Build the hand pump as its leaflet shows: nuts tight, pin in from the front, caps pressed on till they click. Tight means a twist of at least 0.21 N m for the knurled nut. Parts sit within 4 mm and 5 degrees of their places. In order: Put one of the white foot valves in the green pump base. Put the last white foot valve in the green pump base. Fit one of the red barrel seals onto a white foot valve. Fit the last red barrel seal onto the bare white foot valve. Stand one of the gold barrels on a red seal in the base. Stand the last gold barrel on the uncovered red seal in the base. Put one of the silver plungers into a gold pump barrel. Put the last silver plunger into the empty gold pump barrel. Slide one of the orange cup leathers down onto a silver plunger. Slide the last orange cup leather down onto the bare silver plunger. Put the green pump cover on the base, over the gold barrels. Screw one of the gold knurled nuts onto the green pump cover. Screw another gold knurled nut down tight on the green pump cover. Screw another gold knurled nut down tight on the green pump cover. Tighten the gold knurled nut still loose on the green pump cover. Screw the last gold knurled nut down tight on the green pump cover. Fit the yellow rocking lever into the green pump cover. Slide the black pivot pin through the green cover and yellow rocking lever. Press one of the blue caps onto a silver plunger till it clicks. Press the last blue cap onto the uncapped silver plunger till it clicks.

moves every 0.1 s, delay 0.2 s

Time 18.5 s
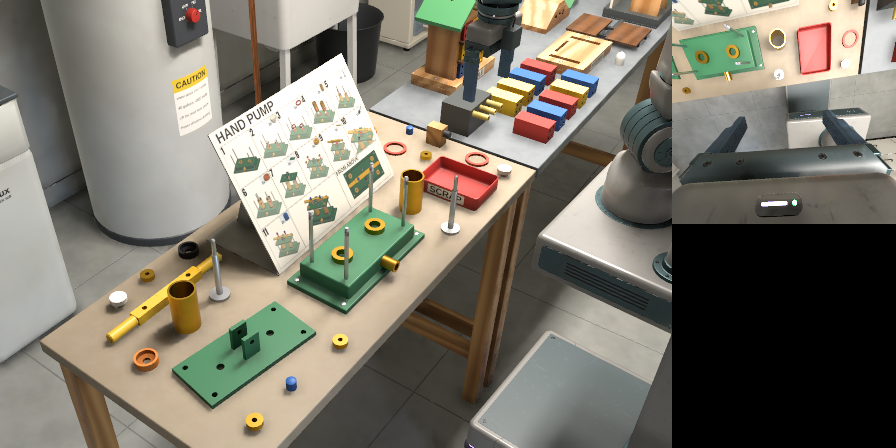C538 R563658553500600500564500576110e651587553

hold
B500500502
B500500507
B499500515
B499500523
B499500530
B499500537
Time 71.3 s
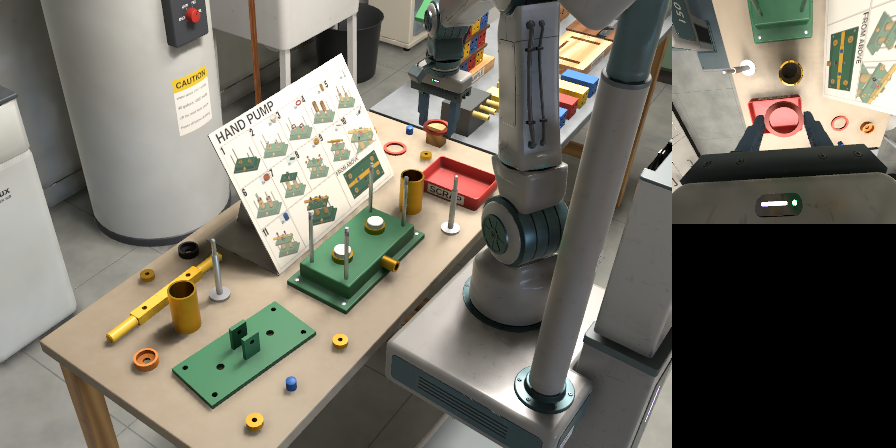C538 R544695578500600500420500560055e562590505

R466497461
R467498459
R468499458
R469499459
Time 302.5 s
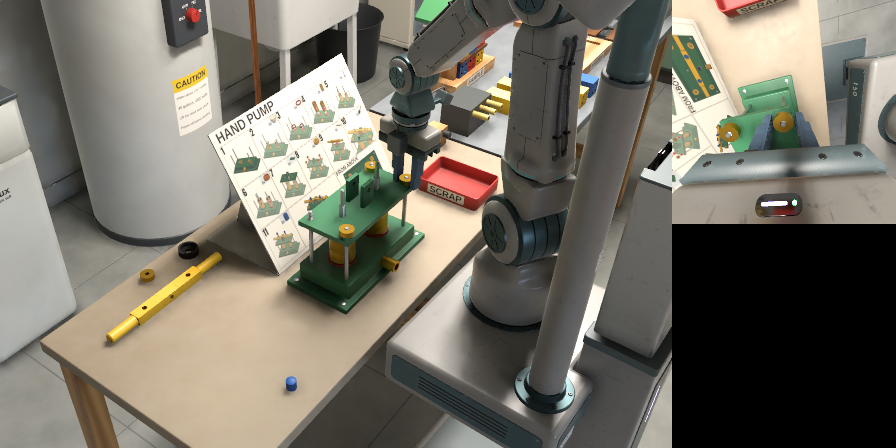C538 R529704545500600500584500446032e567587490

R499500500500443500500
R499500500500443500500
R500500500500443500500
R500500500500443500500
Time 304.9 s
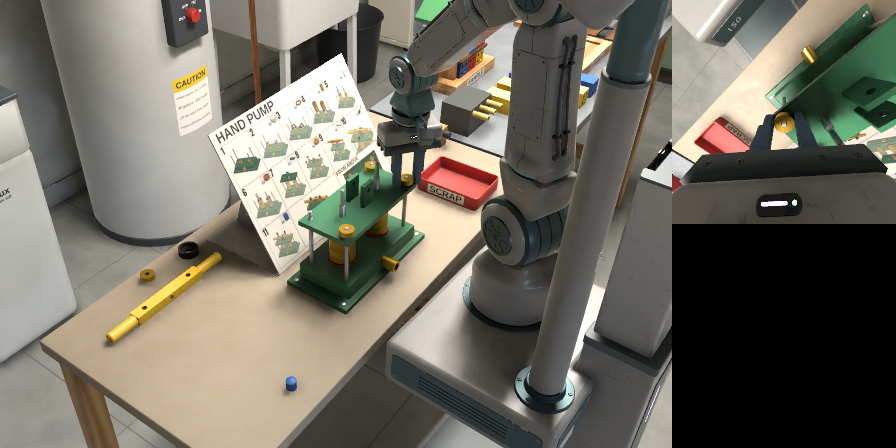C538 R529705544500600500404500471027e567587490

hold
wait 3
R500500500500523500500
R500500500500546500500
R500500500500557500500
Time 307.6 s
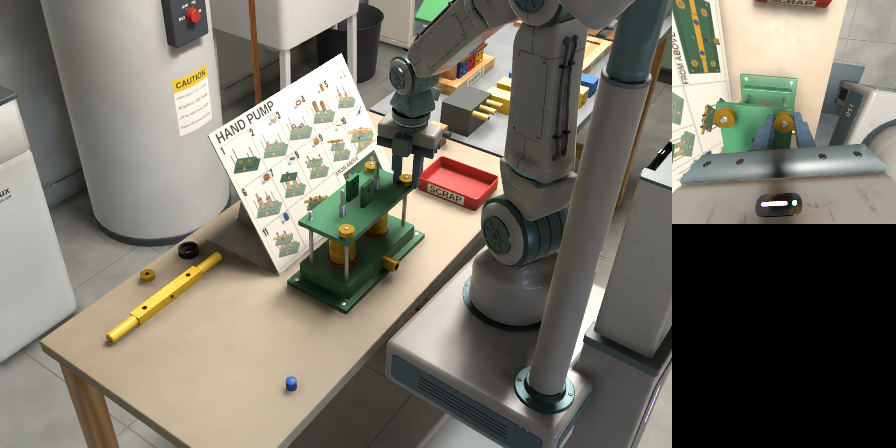C538 R529705545500600500578500437027e567587490

R500500499500558500500
R500500499500558500500
R499500499500557500500
R499500499500557500500
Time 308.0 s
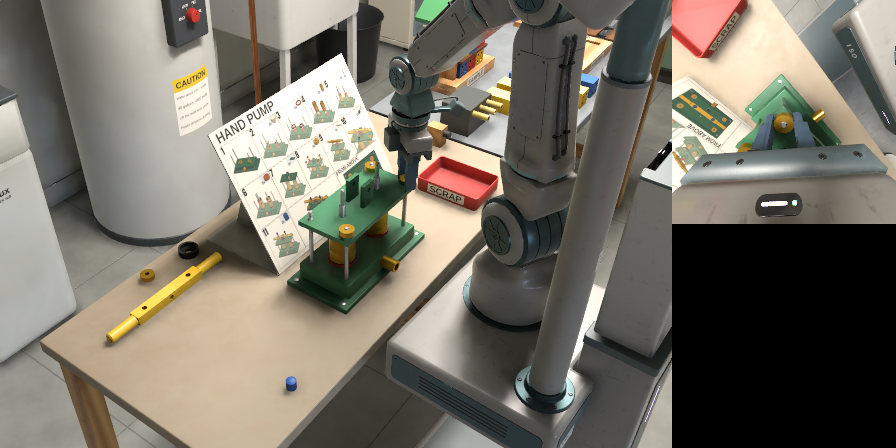C538 R530705545500600500507500400026e566587490

R499500499500554500504
R499500499501535500500
R499500500501514500500
hold
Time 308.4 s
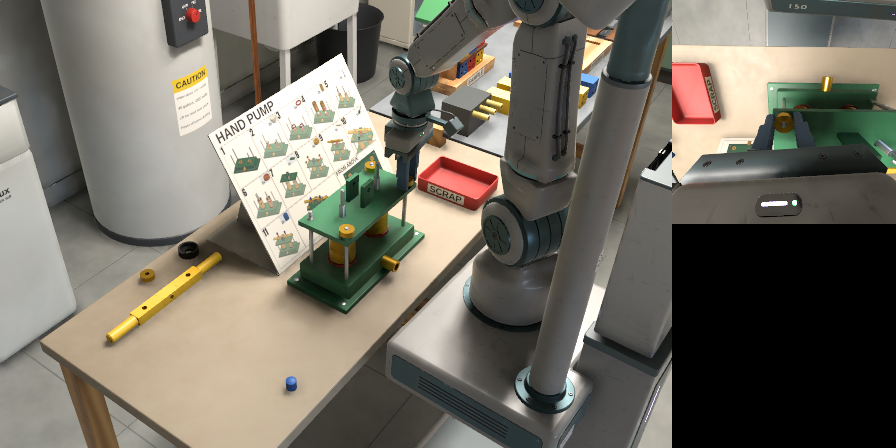C538 R530705544500600500434500425026e566587490

hold
R499500500500500500500
hold
hold
hold
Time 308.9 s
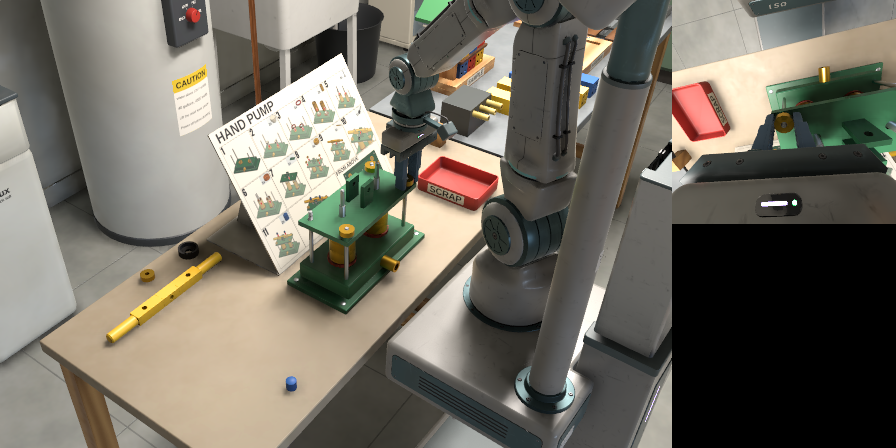C538 R530705544500600500431500427026e566587490

hold
hold
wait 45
R499500500500499500514
R499500500500499500506
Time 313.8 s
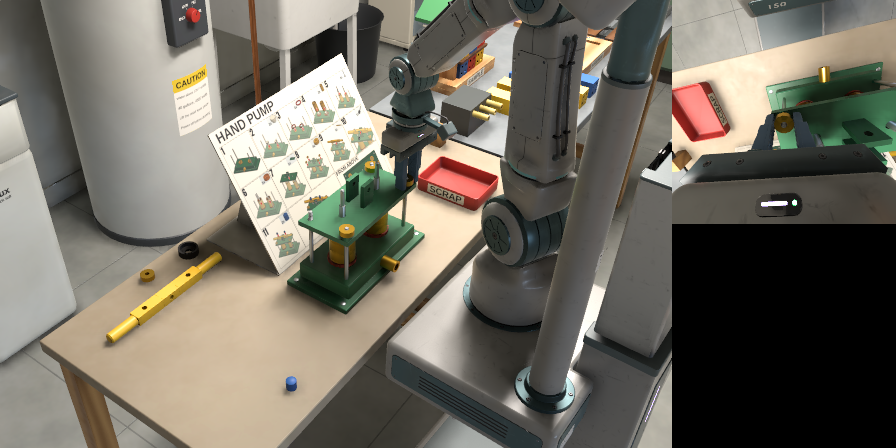C538 R530705544500600500431500427026e566587490

hold
hold
R501500500500498500500
R501500500500480500500
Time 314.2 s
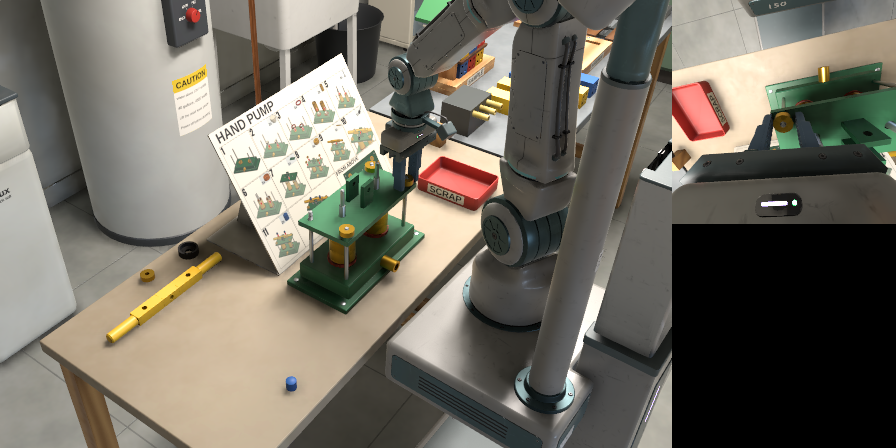C538 R529705544500600500432500427032e566588490

R501500500500458500500
R500500500500445500500
R500500500500443500500
R500500500500443500500
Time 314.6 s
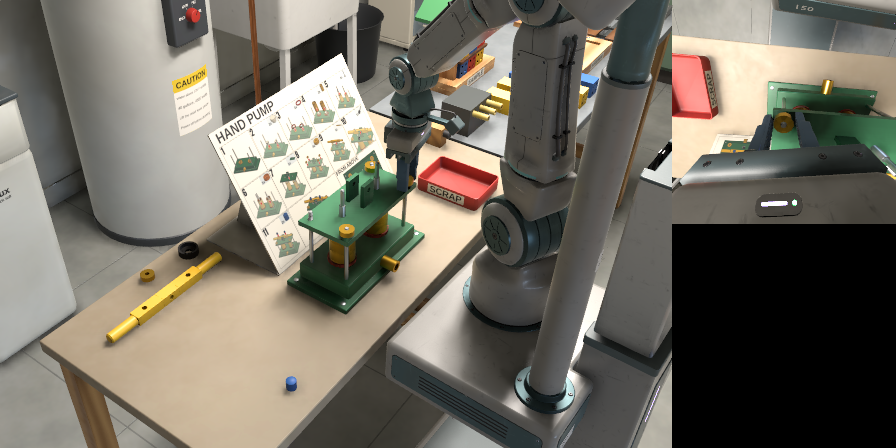C538 R529705544501600500485500401032e567587490

R500500500500443500500
R500500500500442500500
R500500501500442500500
R500500500500443500500
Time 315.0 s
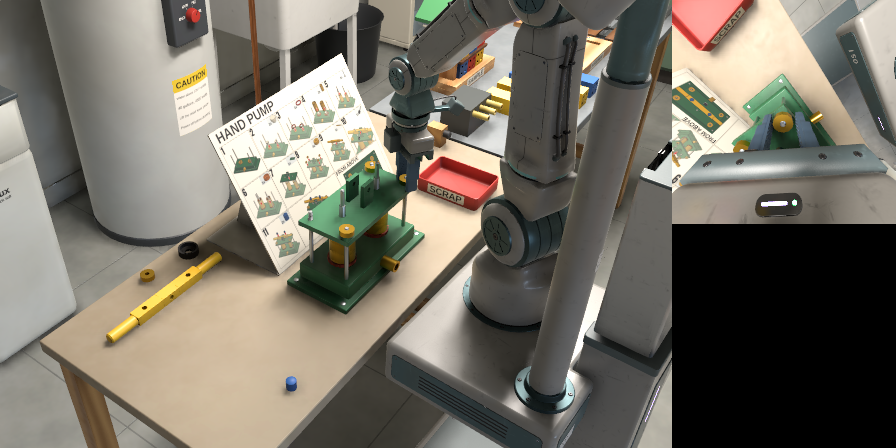C538 R529705544501600500554500416032e567587490

R500500500500443500500
R500500500500443500500
R500500500500443500500
R500500500500442500500
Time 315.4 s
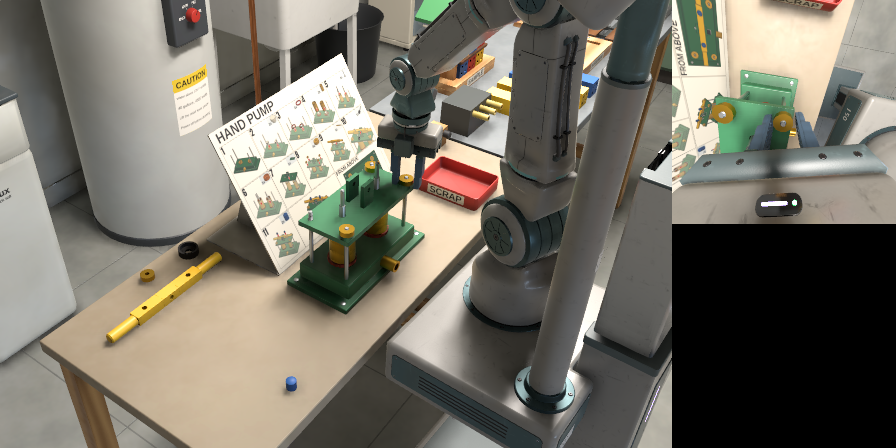C538 R529705544500600501600500492032e567587490

R500500500500442500500
R500500500500443500500
R499500500500443500500
R499500500500443500500
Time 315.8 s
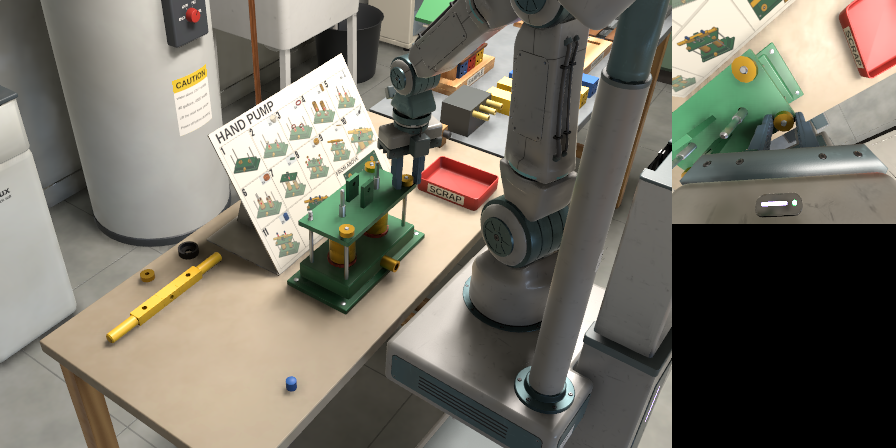C538 R529705544499600500574500568032e567587490

R500500501500442500500
R501500500500442500500
R500500500500443500500
R500500499500443500500
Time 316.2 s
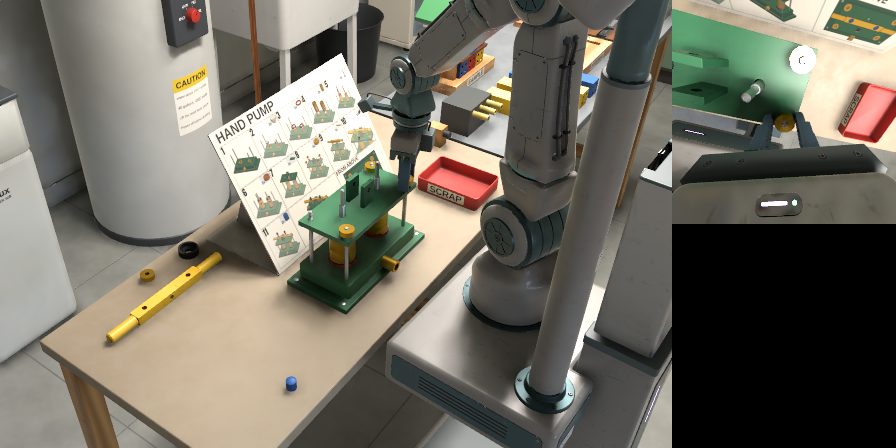C538 R529705544499600500500500600032e567587490

R500500500501443500500
R501500500501443500500
R501499500500443500500
R500500500500442500500
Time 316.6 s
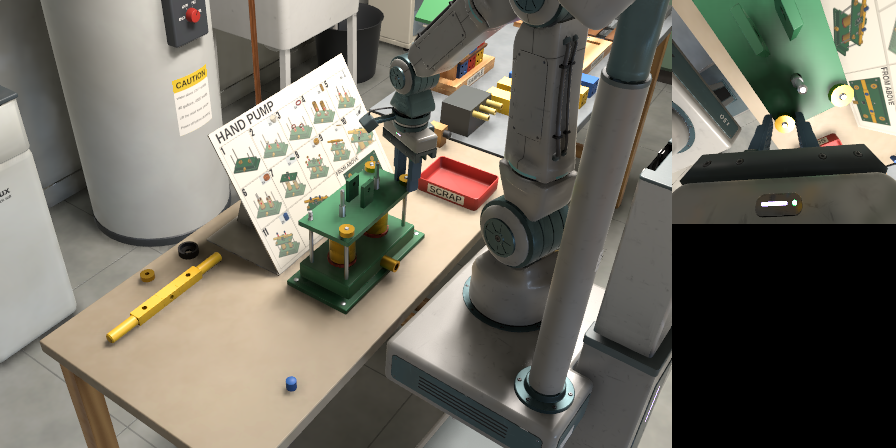C538 R529705544499600500435500576032e567587490

R500500501500442500500
R500500500500443500500
R500500500500446500500
R500500500500463500500
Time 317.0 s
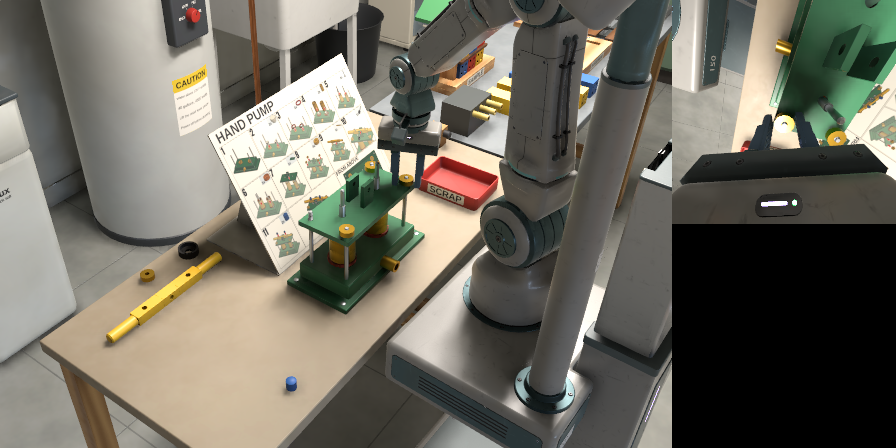C538 R529705544500600499400500493032e567587491

hold
hold
R500500500500500500494
hold
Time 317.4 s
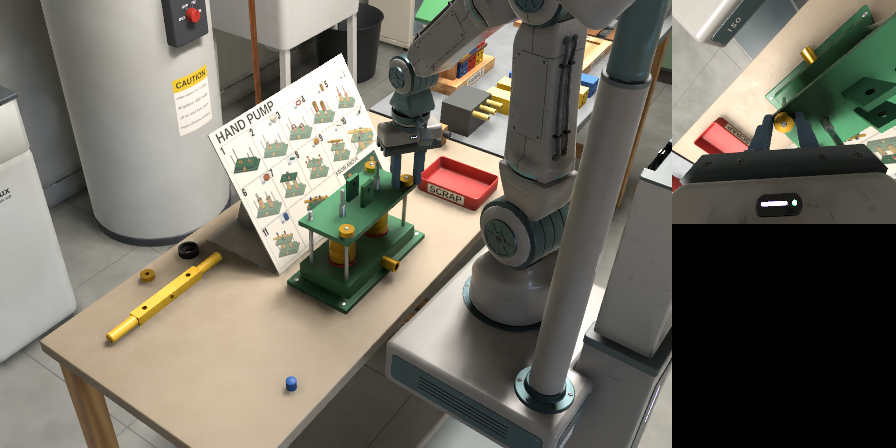C538 R529705544500600499404500471032e567587491

R500500500500500500494
hold
R500500500500500500494
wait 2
R500500500500523500500
R499500500500546500500
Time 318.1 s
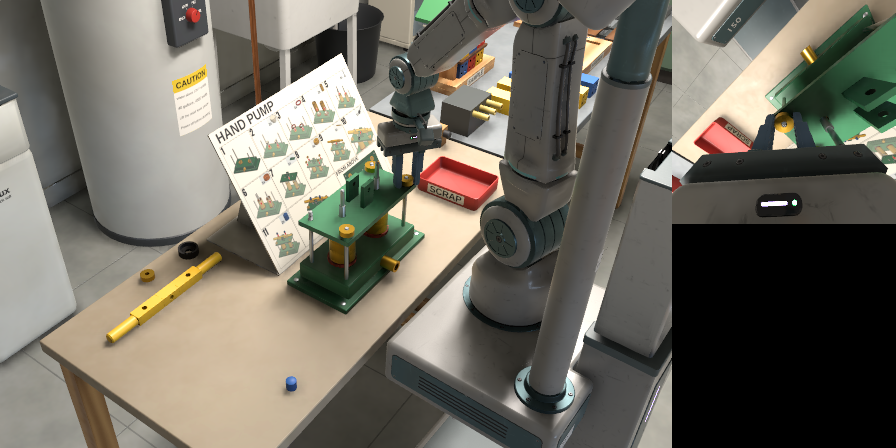C538 R529705544500600499404500470026e567587491

R499500500500557500500
R500500500500557500504
R500500500500558500500
R500500500500558500500
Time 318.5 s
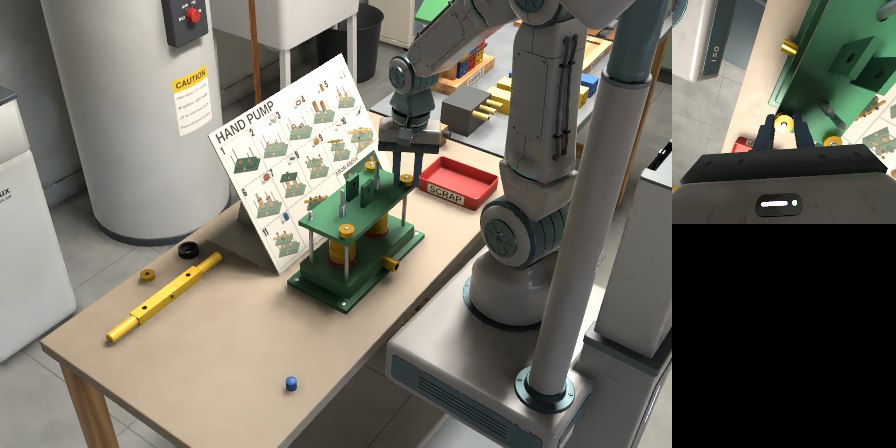C538 R529705544500600499405500532025e567587491

R500500500500558500500
R501500500500558500500
R501500500500558500500
R501500500500558500500
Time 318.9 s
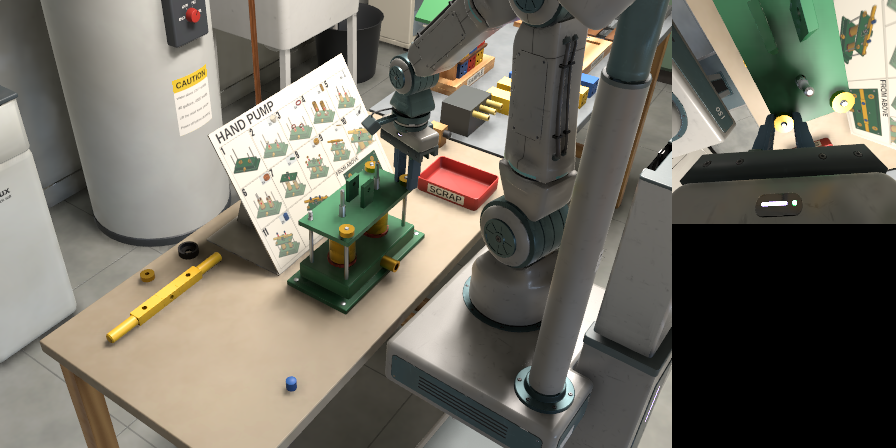C538 R529705545499600500459500591025e567587491

R501500500500558500500
R501501500500558500500
R501501500500558500500
R501501500500559500500
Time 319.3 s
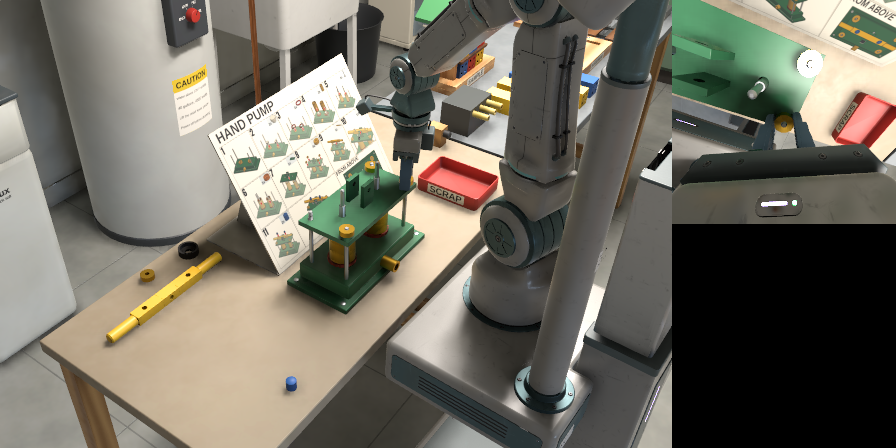C538 R529705545499600500538500592025e567587490

R501501500500559500500
R501501500500559500500
R500501500500560500500
R500501500500560500504
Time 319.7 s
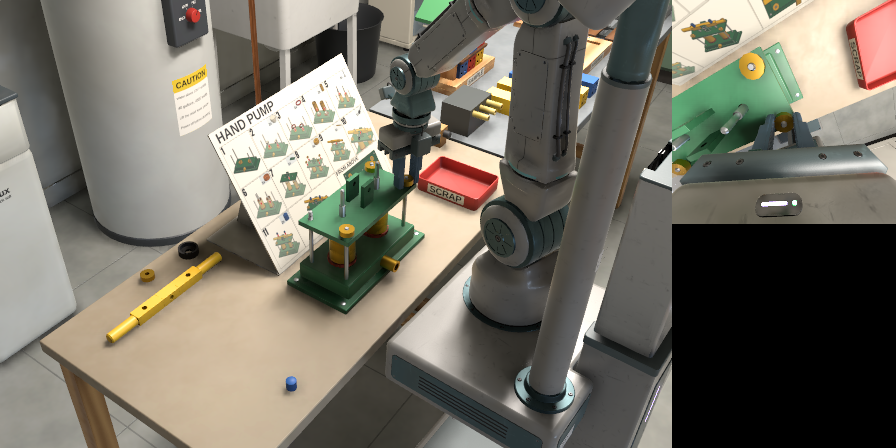C538 R529705545500600501593500535027e567587490

R500501500500559500500
R500501501500558500500
R500501501500558500504
R500501500500559500500
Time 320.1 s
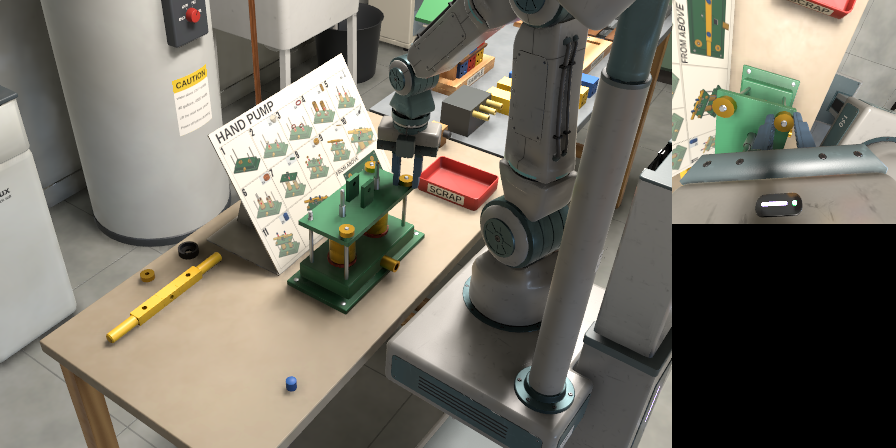C538 R529705545500600500584500446026e567587490

R500501500500559500504
R500501500500559500500
R500501499501559500500
R499501499501558500500
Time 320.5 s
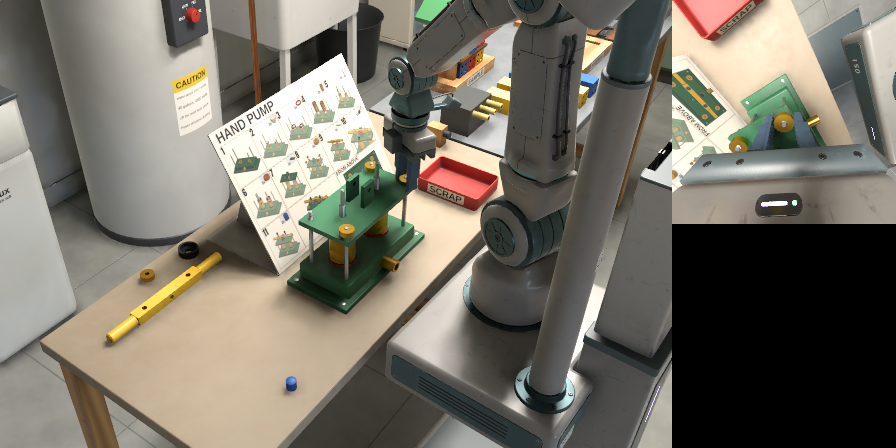C538 R529705545501600500527499404027e566588491

R499501499501558500500
R500501499500555500500
R500501499500536500504
R499501499500515500500
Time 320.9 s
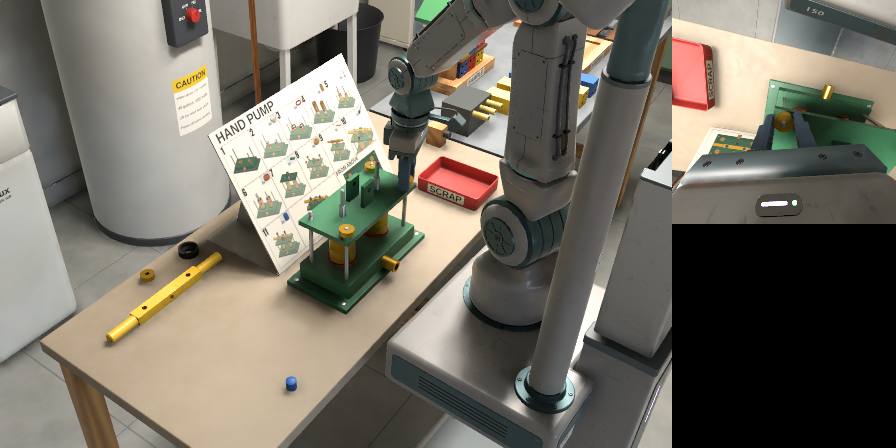C538 R529705544500600500441500419027e566588491

R499501499500503500504
hold
hold
R500501499500499500504
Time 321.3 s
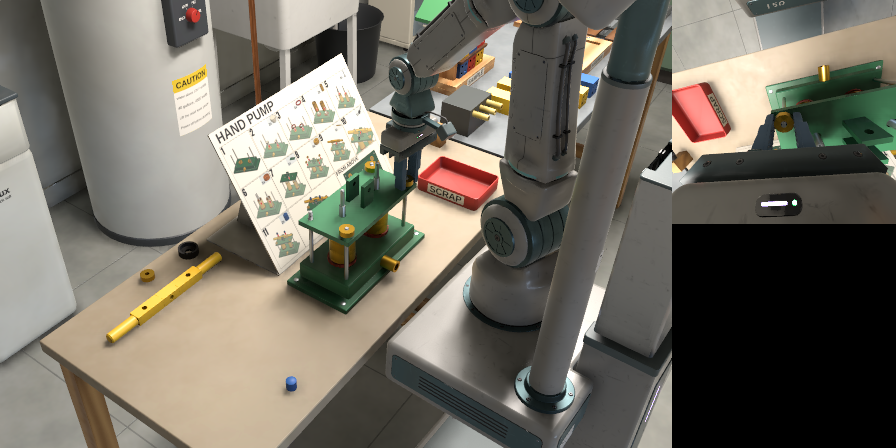C538 R529705544500600500430500429026e566588491

hold
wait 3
R499501499500499500515
R499501499500499500508
hold
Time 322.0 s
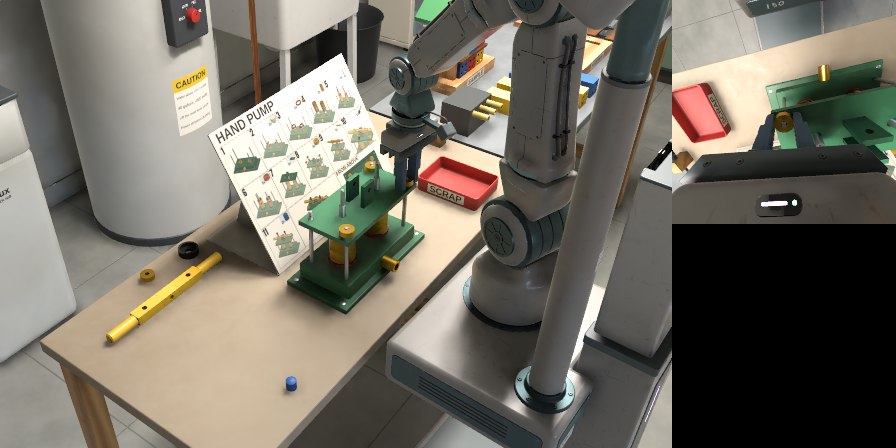C538 R529705544500600500430500429040e566588491

R501501500
R501501501500488500500
R501501500500467500500
R501501500500451500500
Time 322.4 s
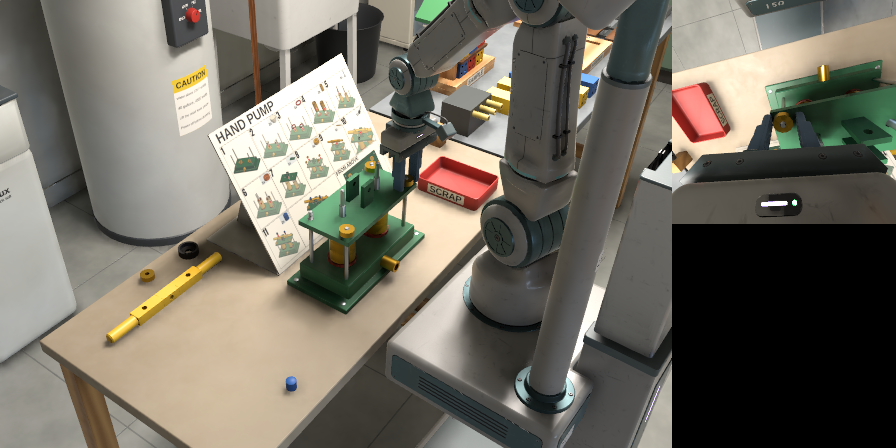C538 R529705544500600500439500421034e567588491

R501501500500445499500
R501501500500444499500
R501501500500444500500
R502501499500444500500
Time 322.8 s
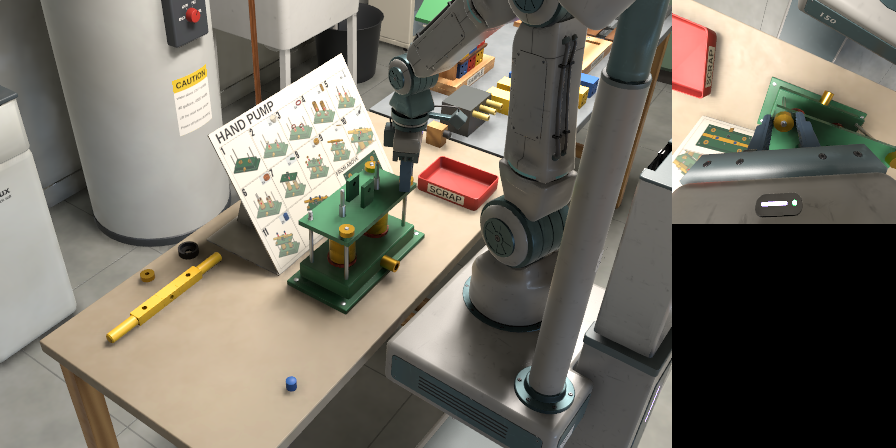C538 R529705545501600500502500400033e566588491

R501501500500444500500
R501501500500444500500
R501501501500445500500
R501501500500445500500
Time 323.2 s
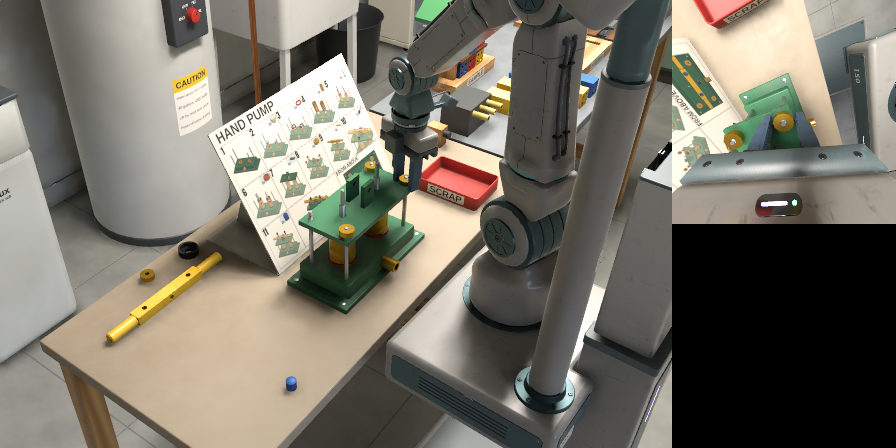C538 R529705545500600500579500439034e567587491

R499501499500445500500
R499501498500444500500
R499501499500444500500
R500501499500456499500
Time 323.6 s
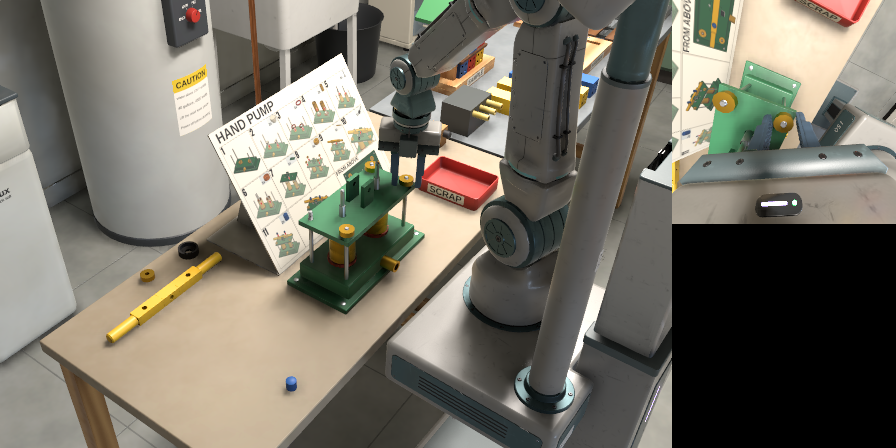C538 R529705545499600501599501514034e567587490

R500501499500477499500
hold
hold
hold
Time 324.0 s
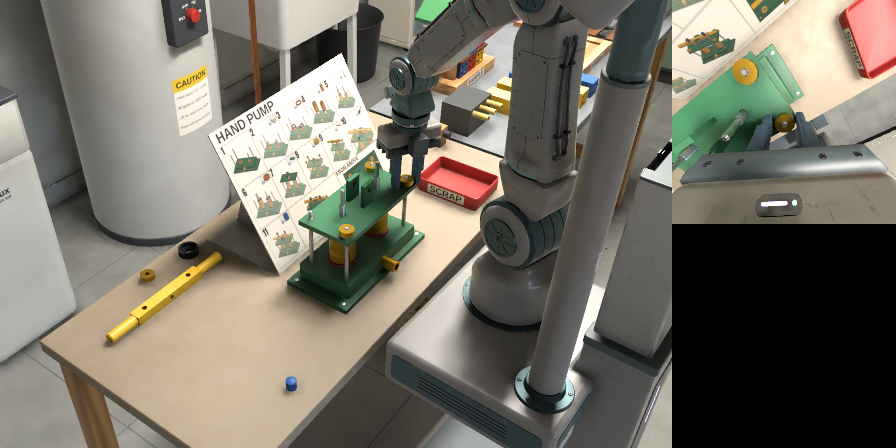C538 R529705545500600501590500543034e567587490

R501501499500500500494
hold
R500501499499501500494
hold
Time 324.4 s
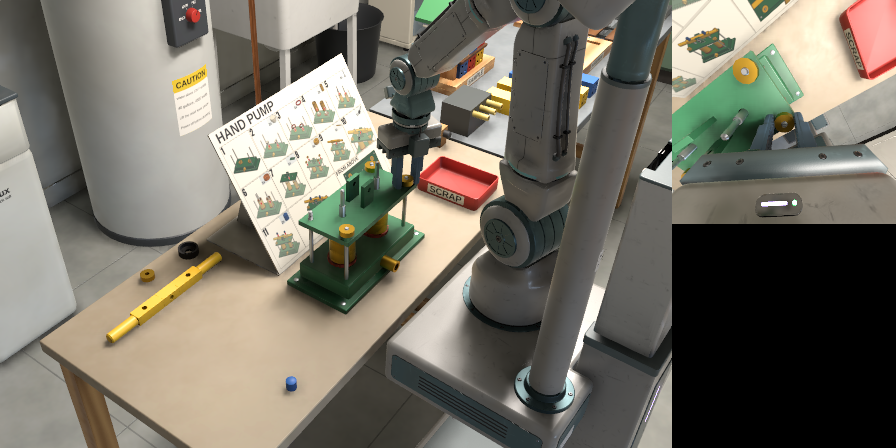C538 R529705545499600501590500543027e567587490

R500501499500501500494
hold
hold
hold
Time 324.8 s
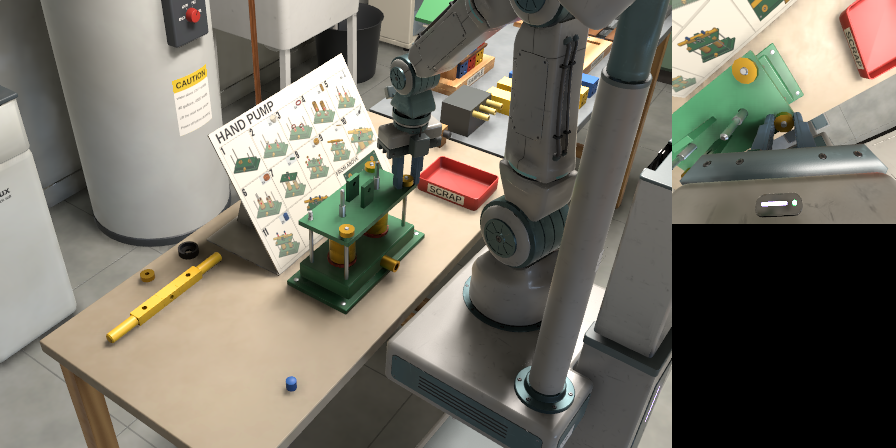C538 R529705545499600501590500543027e567587490

R500501499500519500500
R500501499500537500500
R500500500500547500500
R500500501500548500500
R500501502500547500500
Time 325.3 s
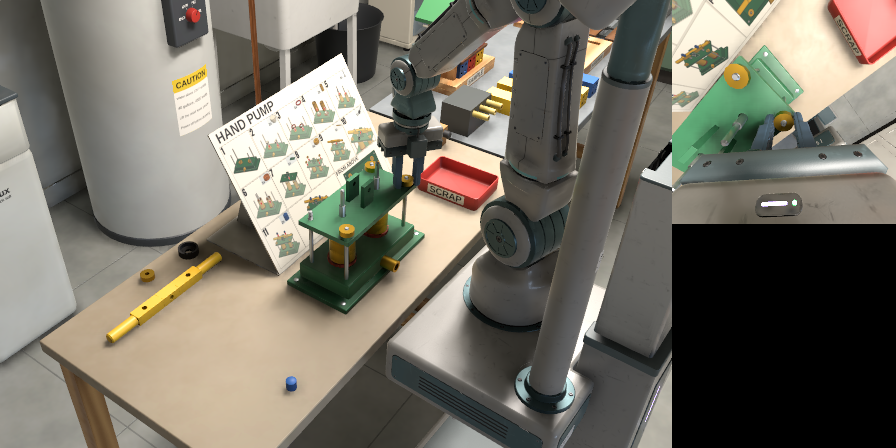C538 R529705544500600501600500504027e567587490

R500501502500546500504
R501501502500548500504
R501501501500546500500
R501501501500530500500
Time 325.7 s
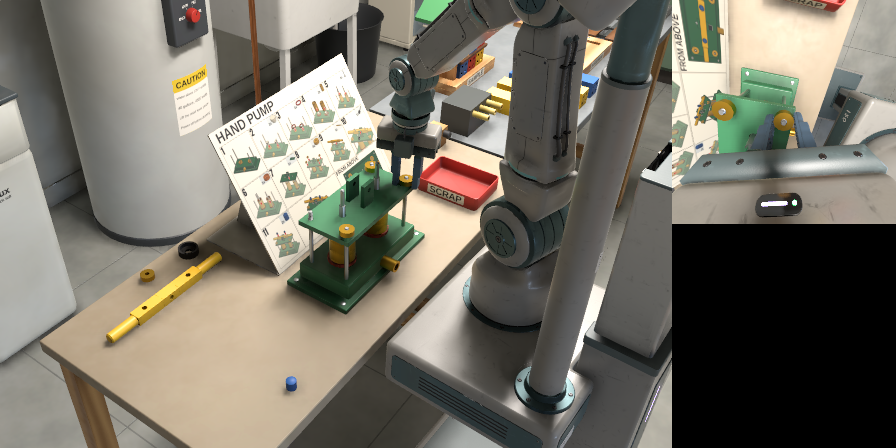C538 R529705544500600500587500450028e567587490

R501501500500512500500
R501501500500503500504
hold
hold
